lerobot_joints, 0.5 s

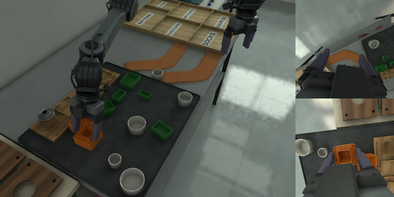R joints 16 25 32 62 -19 -69 30, 477 -666 114, 20 -26 -95, -75 -66 2, 68. L joints 13 -6 -43 101 11 -115 33, 390 -38 231, 0 0 -100, 0 -100 0, 94. Torso joints 595. Base. Camera 992 -665 744, -65 28 -71, 39 92 0
{"right_j1.pos": 15.6, "right_j2.pos": 25.0, "right_j3.pos": 32.2, "right_j4.pos": 61.5, "right_j5.pos": -19.0, "right_j6.pos": -68.8, "right_j7.pos": 30.5, "right_grip.pos": 73, "left_j1.pos": 13.1, "left_j2.pos": -6.0, "left_j3.pos": -42.8, "left_j4.pos": 101.1, "left_j5.pos": 10.8, "left_j6.pos": -115.1, "left_j7.pos": 33.1, "left_grip.pos": 100, "t1.pos": 595.3, "forward.pos": 0.0, "left.pos": 0.0, "turn_left.pos": 0.0}

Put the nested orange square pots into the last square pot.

{"right_j1.pos": 5.3, "right_j2.pos": 20.2, "right_j3.pos": 42.9, "right_j4.pos": 76.5, "right_j5.pos": -23.7, "right_j6.pos": -78.3, "right_j7.pos": 30.4, "right_grip.pos": 64, "left_j1.pos": 13.1, "left_j2.pos": -6.0, "left_j3.pos": -42.8, "left_j4.pos": 101.1, "left_j5.pos": 10.8, "left_j6.pos": -115.1, "left_j7.pos": 33.1, "left_grip.pos": 100, "t1.pos": 595.4, "forward.pos": 0.1, "left.pos": 0.0, "turn_left.pos": 0.0}
